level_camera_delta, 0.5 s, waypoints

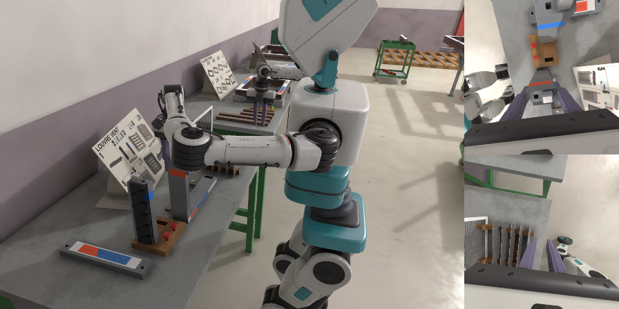R 144 587 1422, 0 100 0, 96 0 -29, 26. L -171 551 920, 0 100 0, -95 0 31, 66. Base. Camera 772, 1 47 88, 100 -2 0

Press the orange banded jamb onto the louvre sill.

R499500500500500500500 L498515500500500500490 B500500500
